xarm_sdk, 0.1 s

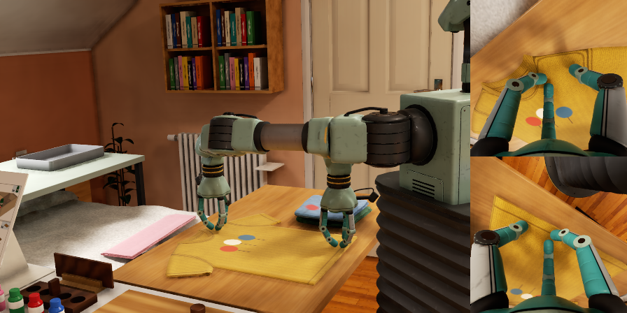R 315 164 22, 0 0 -100, -65 76 0, 30, tips 0 -45 146, 10 6 146, -10 6 147. L 601 408 22, 1 0 -100, 64 -77 0, 30, tips 0 45 147, 10 -6 147, -10 -6 147. Base. Camera -899 885 558, 92 -34 -21, -35 -93 -5
right.set_servo_cartesian([315.1, 163.7, 22.4, -179.7, -0.1, -139.7])
right.set_gripper_position(178)
right.move_thumb(0.0, -45.0, 146.3)
right.move_index(10.3, 6.0, 146.5)
right.move_middle(-10.3, 6.0, 146.5)
left.set_servo_cartesian([600.5, 407.6, 22.4, 179.9, -0.3, 39.9])
left.set_gripper_position(179)
left.move_thumb(0.0, 44.9, 146.5)
left.move_index(10.4, -6.0, 146.5)
left.move_middle(-10.4, -6.1, 146.5)
base.move(0.0, 0.0, 0.0)

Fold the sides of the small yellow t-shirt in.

right.set_servo_cartesian([315.3, 163.5, 19.1, -179.7, -0.1, -139.7])
right.set_gripper_position(179)
right.move_thumb(0.0, -45.0, 147.2)
right.move_index(10.6, 5.9, 146.7)
right.move_middle(-10.6, 5.9, 146.7)
left.set_servo_cartesian([600.3, 407.3, 19.5, 179.9, -0.3, 39.9])
left.set_gripper_position(176)
left.move_thumb(0.0, 44.3, 145.9)
left.move_index(9.7, -5.8, 146.8)
left.move_middle(-9.7, -5.8, 146.8)
